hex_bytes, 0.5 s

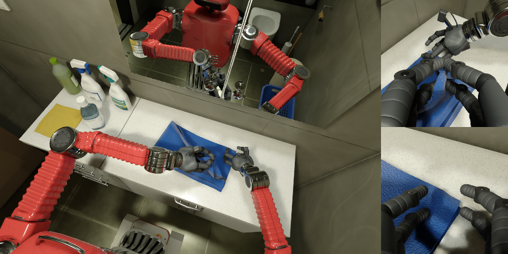R 256 892 364, -15 64 75, 99 4 16, 43, tips 18 -29 147, 18 29 146, -18 30 147, -18 -30 146. L 109 742 270, 80 56 22, 26 0 -96, 0, tips 18 4 147, 18 -6 148, -18 -9 148, -18 7 148. Camera 922, 4 87 49, 100 -5 0

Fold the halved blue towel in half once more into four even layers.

8007E57FB7B98057AFB788008427F38007A47EA8007997E68008537E7800800800800800800FFF800800800800800800800800800800800800
